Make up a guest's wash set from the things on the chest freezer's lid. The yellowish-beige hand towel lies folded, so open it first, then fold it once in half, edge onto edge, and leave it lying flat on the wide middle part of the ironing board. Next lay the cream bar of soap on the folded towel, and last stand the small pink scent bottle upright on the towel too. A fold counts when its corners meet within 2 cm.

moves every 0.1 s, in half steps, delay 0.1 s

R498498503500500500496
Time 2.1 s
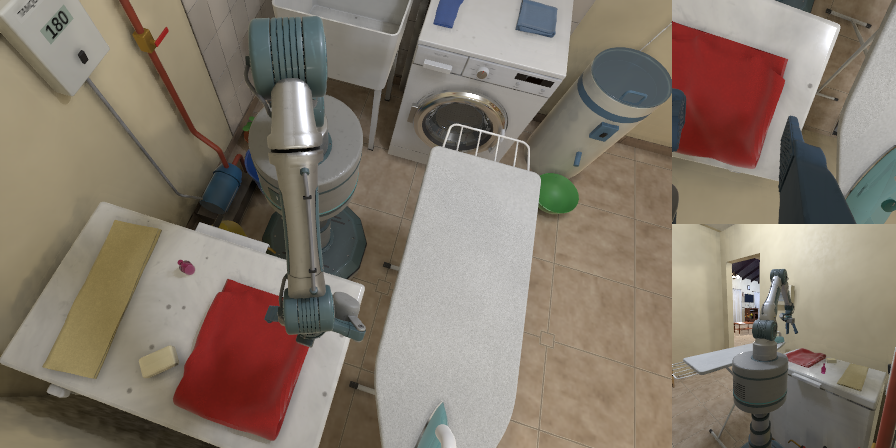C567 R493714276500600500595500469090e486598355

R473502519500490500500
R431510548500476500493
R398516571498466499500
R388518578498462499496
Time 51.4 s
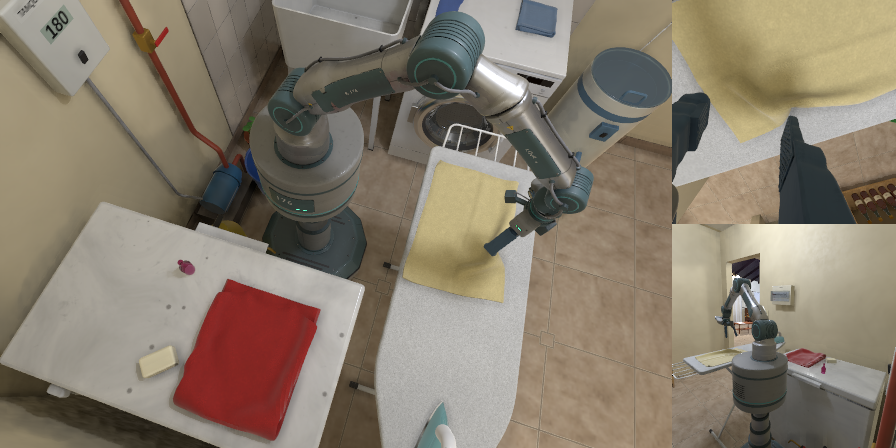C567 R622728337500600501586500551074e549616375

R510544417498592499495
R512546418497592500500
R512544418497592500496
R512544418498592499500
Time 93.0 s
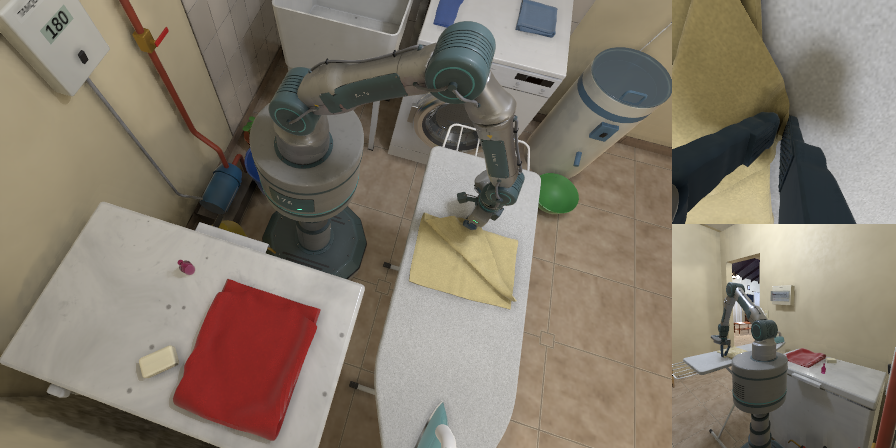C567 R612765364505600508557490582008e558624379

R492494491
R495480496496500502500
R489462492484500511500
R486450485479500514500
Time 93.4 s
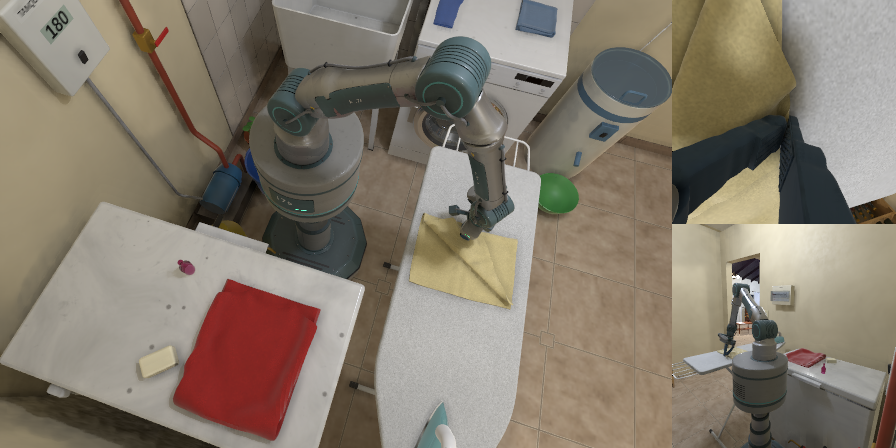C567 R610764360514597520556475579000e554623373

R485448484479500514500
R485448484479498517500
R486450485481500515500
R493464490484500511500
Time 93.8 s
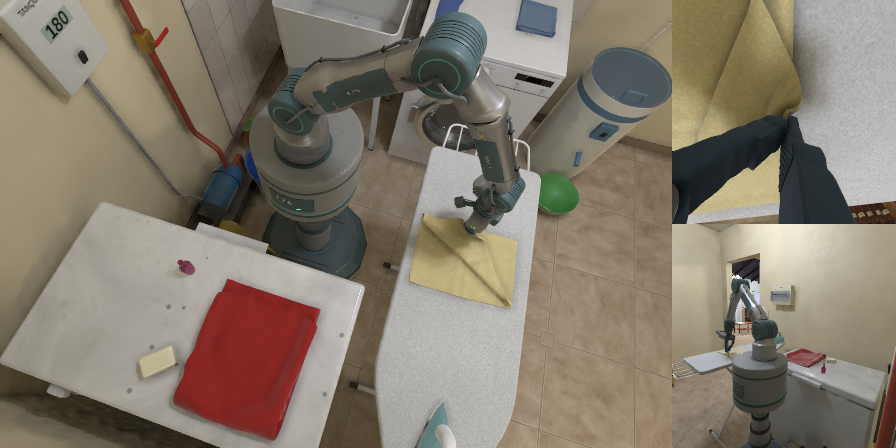C567 R608754357505600506557492582000e550616378

R495484496
hold
hold
hold
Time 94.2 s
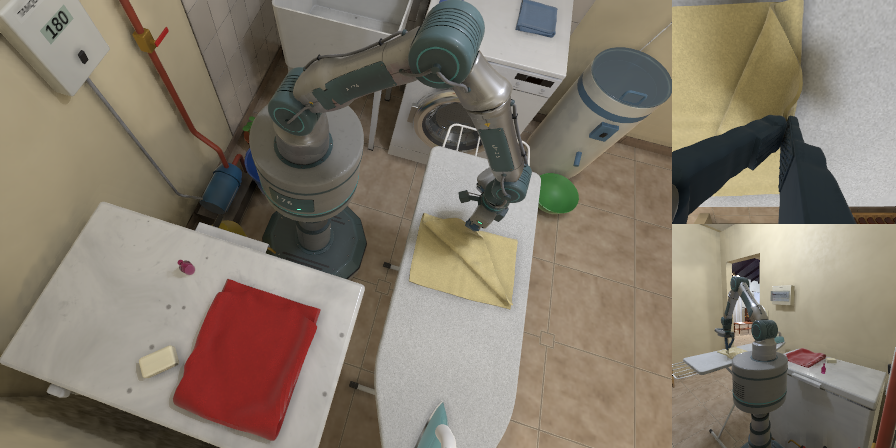C567 R607749355500600500557500582000e549614381

hold
hold
R498498503
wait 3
R472482481500514500500
R446468459500526500500
R428462443500532500500
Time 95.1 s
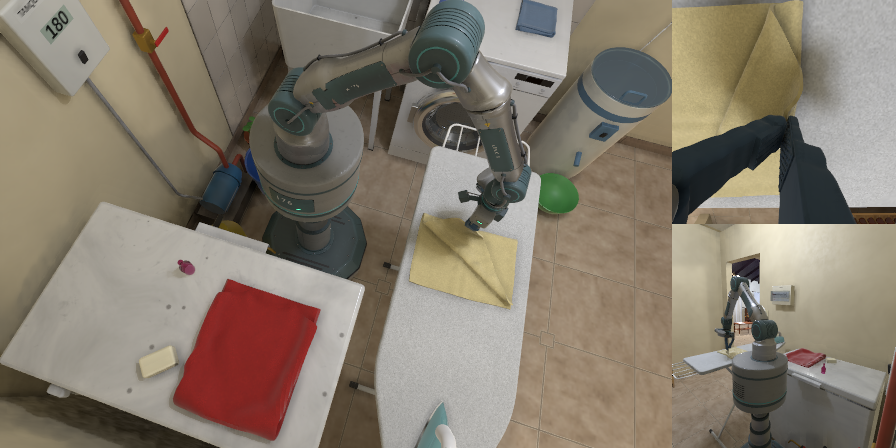C567 R605749354500600500560500580000e548613380

R429468441500528500500
R432480438500526500500
R433494436500524500500
R433510436499524502500
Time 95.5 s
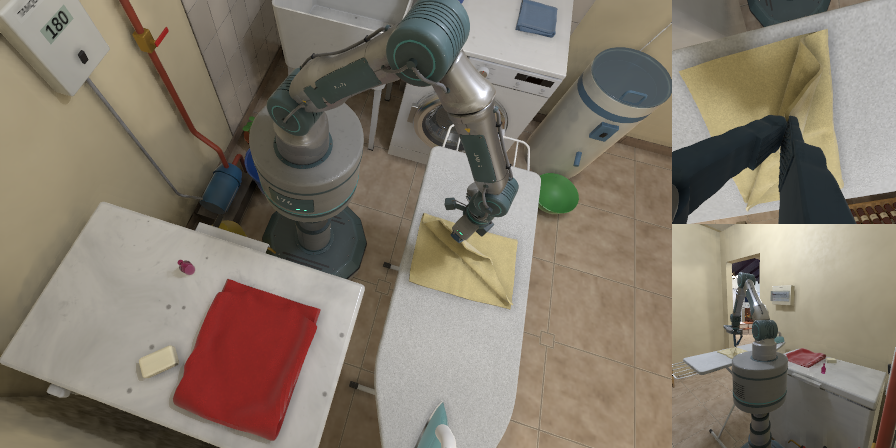C567 R592743342501600500575499567000e538607375

R435522440499524502500
R442532448499526502500
R450536457499526502500
R468524476499518502500
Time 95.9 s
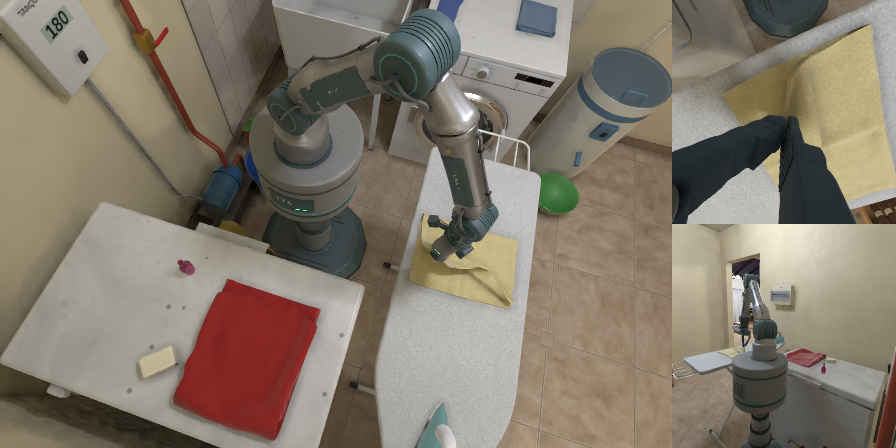C567 R579747329500600500585499553000e534608367

hold
hold
hold
hold
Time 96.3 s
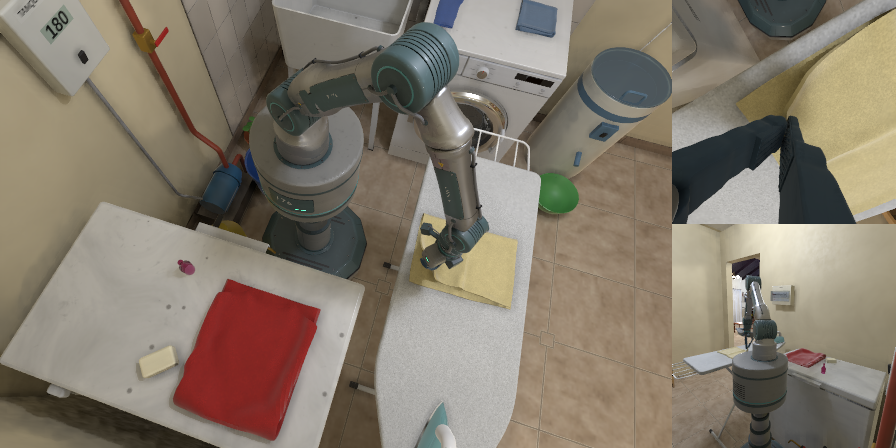C567 R576750326500600500589500546000e534610364

R484506491
R469514481500502500500
R460520477
R465522481
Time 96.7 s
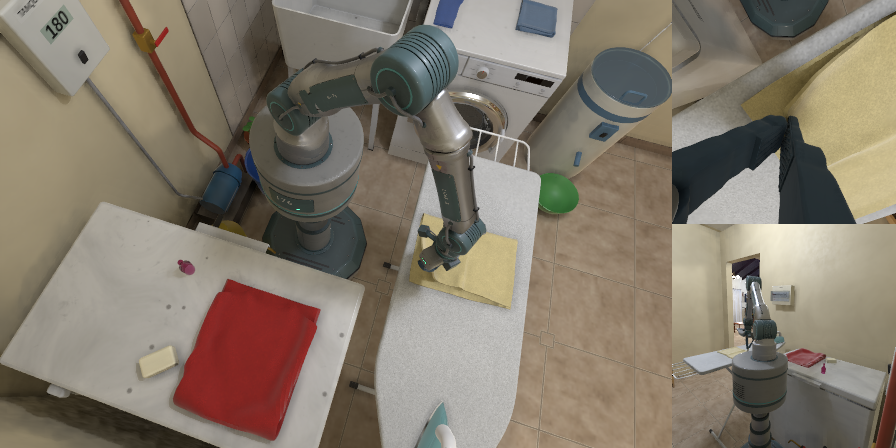C567 R573752324500600500589500546000e533611362

R472524484
R478528489
R484530491
R486530495500500500540
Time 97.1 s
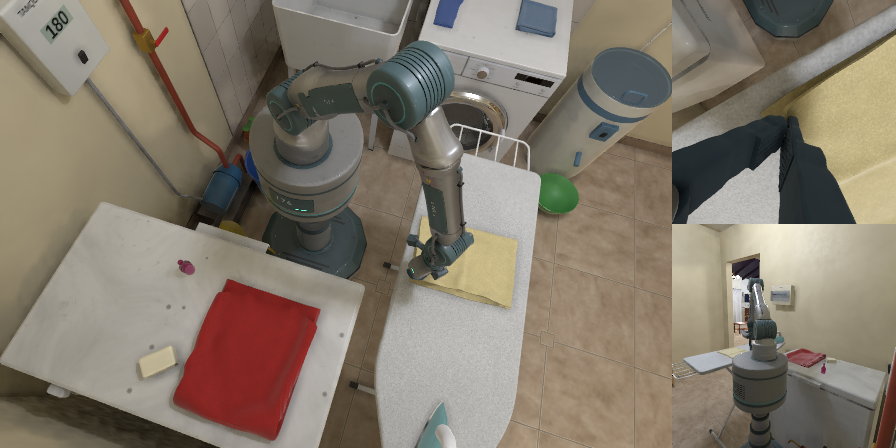C567 R568757320500600501589500545000e532613357

R490518497498500499540
R494504501498500499540
R498496503499500502540
R500496503499500502526
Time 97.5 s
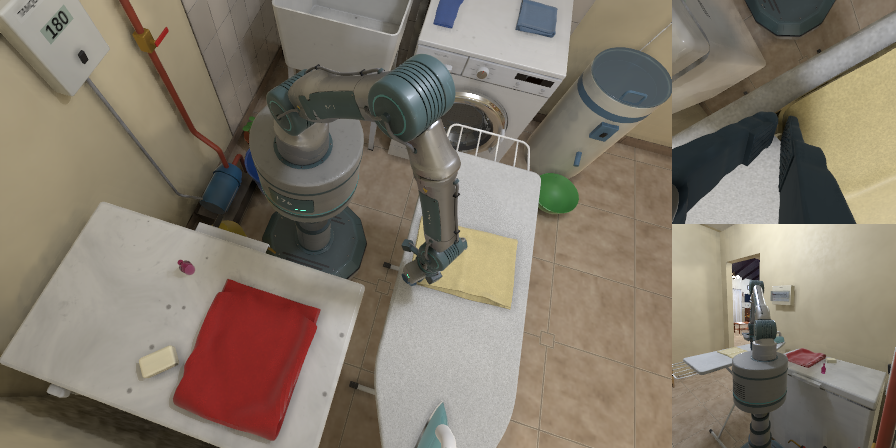C567 R565762318500600500589500545020e532616354

hold
R497498500
R493500500
R487504498
